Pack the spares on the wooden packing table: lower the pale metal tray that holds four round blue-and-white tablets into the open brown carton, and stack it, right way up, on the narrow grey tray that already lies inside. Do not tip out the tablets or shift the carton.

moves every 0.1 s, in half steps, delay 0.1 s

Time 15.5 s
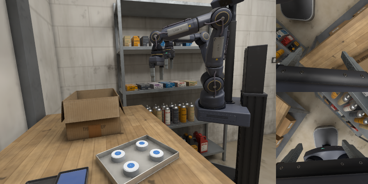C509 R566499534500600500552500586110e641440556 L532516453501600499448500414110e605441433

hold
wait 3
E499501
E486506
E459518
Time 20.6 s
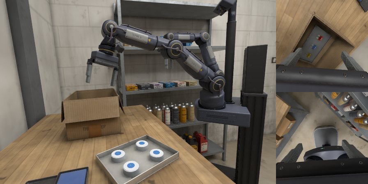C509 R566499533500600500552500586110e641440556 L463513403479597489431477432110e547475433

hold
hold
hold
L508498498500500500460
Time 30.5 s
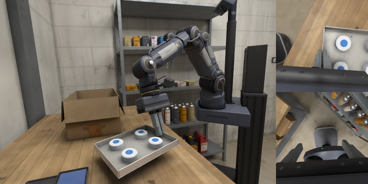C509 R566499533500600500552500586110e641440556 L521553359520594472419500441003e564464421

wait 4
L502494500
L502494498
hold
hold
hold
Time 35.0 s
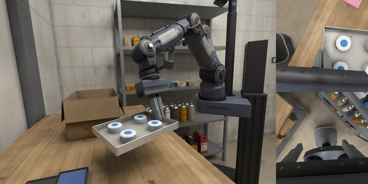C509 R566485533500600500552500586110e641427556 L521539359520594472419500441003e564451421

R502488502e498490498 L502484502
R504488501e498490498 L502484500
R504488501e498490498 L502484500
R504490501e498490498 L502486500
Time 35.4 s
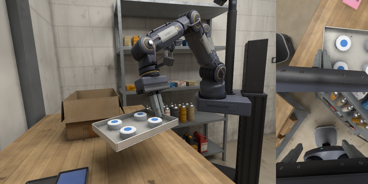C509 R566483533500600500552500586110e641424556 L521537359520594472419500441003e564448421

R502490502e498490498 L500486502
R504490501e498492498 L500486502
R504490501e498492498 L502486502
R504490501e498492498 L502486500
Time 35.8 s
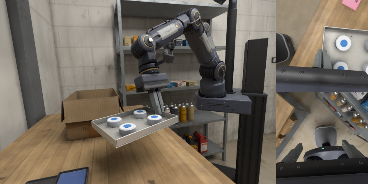C509 R566481533500600500552500586110e641422556 L521535359520594472419500441003e563446421

R502490502e498492498 L502486500
R504490501e498494498 L502488500
R504490499e498494498 L502488500
R504492499e498494500 L502488500
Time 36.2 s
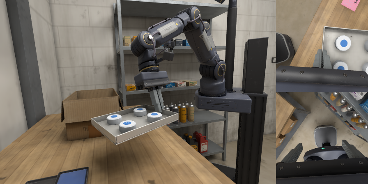C509 R566479534500600500552500586110e641421556 L521533359520594472419500441003e563445421

R502494502e496494499 L502488502
R503494504e498494498 L502488502
R504492501e498494498 L502488500
L502490500
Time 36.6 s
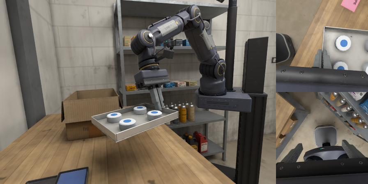C509 R566478534500600500552500586110e641419556 L521532359520594472419500441003e564443421

R504494501 L502492500
L502492502
R502494502 L500490502
hold
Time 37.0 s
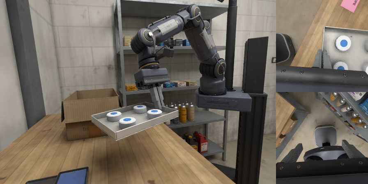C509 R566477533500600500552500586110e641419556 L521531358520594472419500441003e564443421

Re498494498 L502492500e495498497
hold
R504498501
R504498501
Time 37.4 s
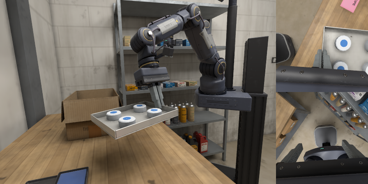C509 R566477533500600500552500586110e641418556 L521530358520594472419500441003e563442421

hold
hold
L502492500
L502490500
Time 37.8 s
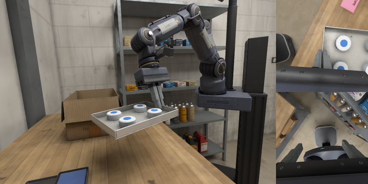C509 R566477533500600500552500586110e641418556 L521530359520594472419500441003e564442421

L500486500
L500484500
L502480502
L505476503
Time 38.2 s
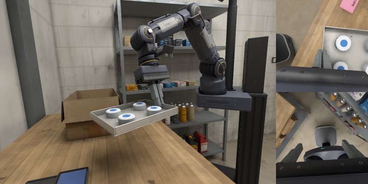C509 R566477533500600500552500586110e641418556 L520528358520594472419500441003e564442421

L505472503
L502468502498502502500
L500466502498504502500
L499468504498504502500
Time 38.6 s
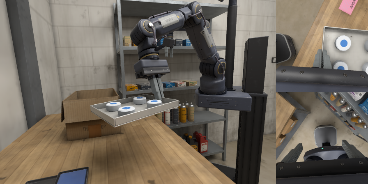C509 R566477533500600500552500586110e641418556 L521523359520594472418500442003e565440422

L499468506498506502500
L497468507498508502500
L495470507496510503500
L495476507498512502500
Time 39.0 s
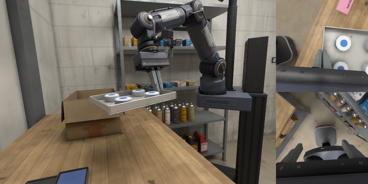C509 R566477533500600500552500586110e641418556 L520517360518594471416500446003e567437423

L496478509498514502500
L494480509498514502500
L492486510498516502500
L492490510498518502500
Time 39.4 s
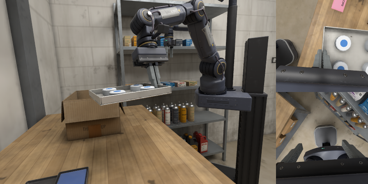C509 R566476533500600500552500586110e641418556 L518514362515594469410500456003e569435424

L490492512499518504500
L489494515499520504500
L487494515498522502500
L485496515498522502500
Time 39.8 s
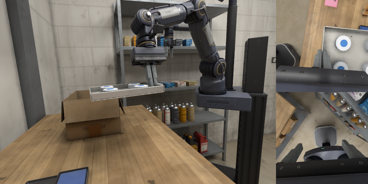C509 R566477533500600500552500586110e641418556 L516513364510594467405500469003e571434425

L483496516498524502500
L482494514498526502500
L482494514499526504500
L481496516499526504500
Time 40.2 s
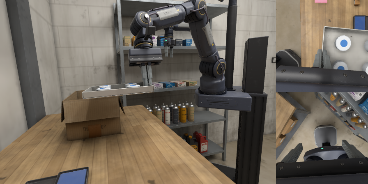C509 R566477533500600500552500586110e641418556 L511513367505594466401500487003e572433426

L477496519501526504500
L473496520500528502500
L475494517498528502500
L473494518499528504500
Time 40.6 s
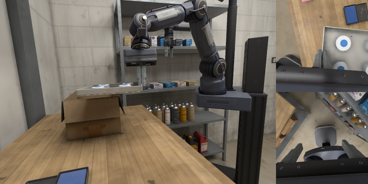C509 R566477533500600500552500586110e641418556 L506514370498594466400500508003e572432426

L471492518501530504500
L469494518501530504500
L467496519501530504500
L466496521501530504500
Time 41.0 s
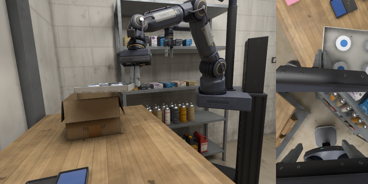C509 R566477533500600500552500586110e641418556 L499513374490594467404500530003e572433426

L464494522501530504500
L462494522501530504500
L460496522501530504500
L460496522501528504500
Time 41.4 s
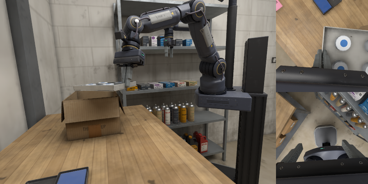C509 R566477533500600500552500586110e641418556 L490513378482594470414500551003e570434425

L460496522500528502500
L460496524500528502500
L460496526501528504500
L463496528501526504500
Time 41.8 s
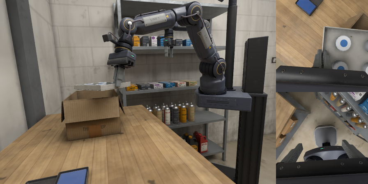C509 R566477533500600500552500586110e641418556 L481514383477594474426500568003e566438424

L463496528501526504500
L460496526503526504500
L460496524503524504500
L464496524502522502500
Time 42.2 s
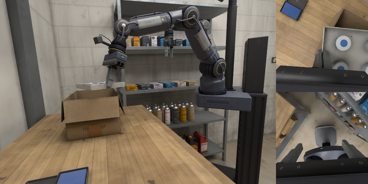C509 R566477533500600500552500586110e641418556 L472514388472594480441500581003e562441424

L466496525502522502500
L468498525502522502500
L468498525501520504500
L471496520501518504500
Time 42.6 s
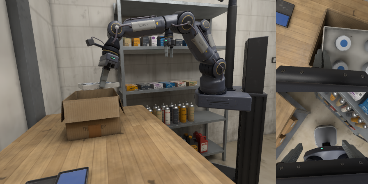C509 R566477533500600500552500586110e641418556 L464515393469594484455500589003e557446423

L473496520502516502500
L475498519504516501500e478536482
L476498521502516502500e482542471
L480498514502512502500e485544468
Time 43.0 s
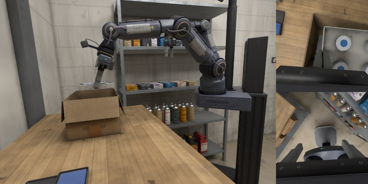C509 R566476534500600500552500586110e641418556 L457515397468594488467500594003e553452423

L487496515503510504500e486542472
L490496512503508504500e489540474
L492494510502506502500e488536480
L493494507502506502500e484532483
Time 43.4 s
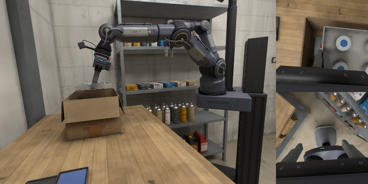C509 R566476533500600500552500586110e641419556 L453515400466594490474500596003e551460417

L497496507e489526488
Le493522493
L503494504
L502494502504500501500
